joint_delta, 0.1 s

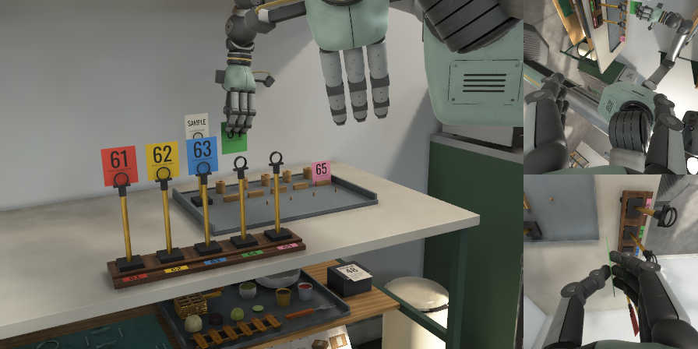R joints 109 42 -111 93 -71 17 5, 585 -223 287, 6 16 -99, -74 67 7, 0, tips 0 -7 145, 23 6 147, 0 7 146, -23 8 146. L joints 56 143 -61 129 -40 85 -132, 207 367 495, 11 -88 -47, 24 -44 87, 126, tips 0 76 145, 23 -74 147, 0 -74 147, -23 -74 147. Torso joints 893. Base. Camera 101 1000 527, 31 -91 -27, -95 -31 -3

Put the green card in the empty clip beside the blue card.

R516479521530485508552501t500510495i500494497m500496498r500496498 L501500500500500500500500i500500500m500500500r500500500 B500500500
